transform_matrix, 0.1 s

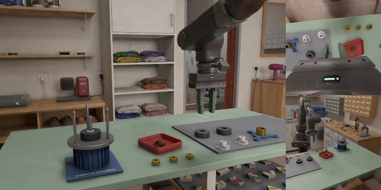R 605 152 145, -1 0 -100, -35 94 0, 32. Camera -165 350 318, 99 1 -16, 1 -100 -1
matrix: -0.936 -0.352 -0.006 0.605 -0.352 0.936 0.000 0.152 0.006 0.002 -1.000 0.145; gripper: 0.032

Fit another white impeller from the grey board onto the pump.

matrix: -0.936 -0.352 -0.005 0.614 -0.352 0.936 -0.004 0.111 0.006 -0.002 -1.000 0.124
